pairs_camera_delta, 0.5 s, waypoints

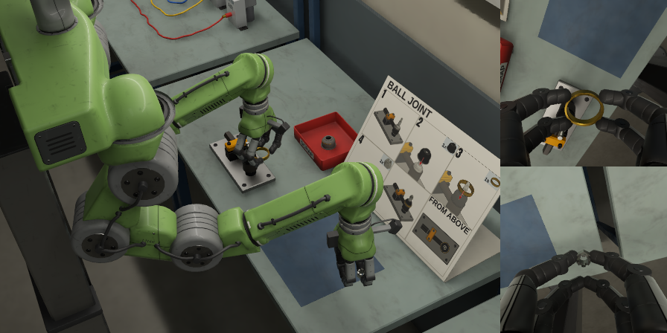R 207 217 1380, 8 74 67, 18 65 -74, 11, tips 19 -13 146, 18 14 146, -18 5 145, -18 -5 145. L 26 -26 1701, 8 74 67, -63 56 -54, 29, tips 19 24 130, 18 -22 130, -18 -22 130, -18 22 130. Base. Camera 1260, -8 -74 -67

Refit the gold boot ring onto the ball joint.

R: position x=+0 y=+0 z=+0 grip=-11 thumb thumb_x=+0 thumb_y=+15 thumb_z=-7 index index_x=-1 index_y=-24 index_z=-12 middle middle_x=+0 middle_y=-22 middle_z=-12 ring ring_x=+0 ring_y=+20 ring_z=-12 | L: position x=-28 y=-42 z=+48 rotation rx=+0.2 ry=-0.2 rz=+0.1 grip=-15 thumb thumb_x=+0 thumb_y=-2 thumb_z=-1 index index_x=+0 index_y=+6 index_z=-2 middle middle_x=+0 middle_y=+6 middle_z=-2 ring ring_x=+0 ring_y=-7 ring_z=-3 | base forward=+0 left=+0 turn_left=+0.0
